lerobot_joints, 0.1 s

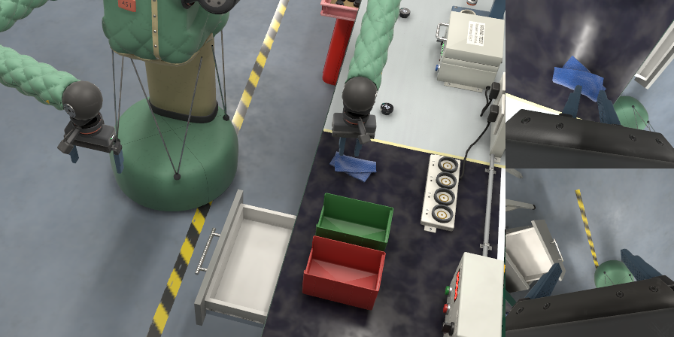R joints 100 10 -86 80 98 -97 70, 810 156 929, 0 0 -100, 0 -100 0, 110. L joints 17 120 -36 111 113 -66 14, 495 744 826, 0 0 -100, 21 -98 0, 31. Torso joints 433. Camera 1787 811 2172, -64 -17 -75, -27 96 1
{"right_j1.pos": 99.7, "right_j2.pos": 10.3, "right_j3.pos": -86.0, "right_j4.pos": 79.7, "right_j5.pos": 98.2, "right_j6.pos": -97.0, "right_j7.pos": 70.3, "right_grip.pos": 100, "left_j1.pos": 17.1, "left_j2.pos": 120.0, "left_j3.pos": -36.3, "left_j4.pos": 110.9, "left_j5.pos": 112.9, "left_j6.pos": -65.7, "left_j7.pos": 14.0, "left_grip.pos": 28, "t1.pos": 432.6}

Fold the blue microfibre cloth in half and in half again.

{"right_j1.pos": 99.7, "right_j2.pos": 10.3, "right_j3.pos": -86.0, "right_j4.pos": 79.7, "right_j5.pos": 98.2, "right_j6.pos": -97.0, "right_j7.pos": 70.3, "right_grip.pos": 100, "left_j1.pos": 18.7, "left_j2.pos": 119.2, "left_j3.pos": -36.7, "left_j4.pos": 110.2, "left_j5.pos": 112.3, "left_j6.pos": -67.3, "left_j7.pos": 5.0, "left_grip.pos": 28, "t1.pos": 432.6}
